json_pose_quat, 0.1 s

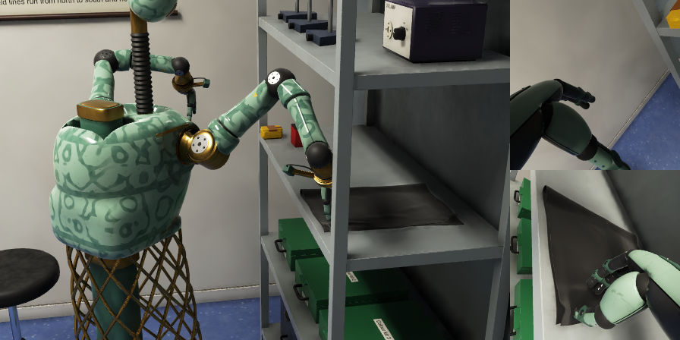R 195 -461 40, 1 2 -100, 100 0 1, 28, tips 12 19 104, 18 60 105, 4 60 105. L 459 209 117, 0 0 -100, -82 -57 0, 81, tips 13 10 103, 18 -89 104, 3 -89 105. Camera -1054 -1148 665, 76 55 -34, 59 -81 -1
{"right": {"position": [0.195, -0.461, 0.040], "rotation": [0.002, -0.708, -0.707, -0.009], "gripper": 0.028, "thumb": [0.012, 0.019, 0.104], "index": [0.018, 0.060, 0.105], "middle": [0.004, 0.060, 0.105]}, "left": {"position": [0.459, 0.209, 0.117], "rotation": [0.001, -0.886, 0.463, -0.001], "gripper": 0.081, "thumb": [0.013, 0.010, 0.103], "index": [0.018, -0.089, 0.104], "middle": [0.003, -0.089, 0.105]}}

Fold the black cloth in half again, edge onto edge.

{"right": {"position": [0.194, -0.460, 0.040], "rotation": [0.000, -0.708, -0.706, -0.010], "index": [0.018, 0.059, 0.105], "middle": [0.004, 0.059, 0.105]}, "left": {"position": [0.458, 0.210, 0.117], "rotation": [0.001, -0.886, 0.463, -0.002]}}
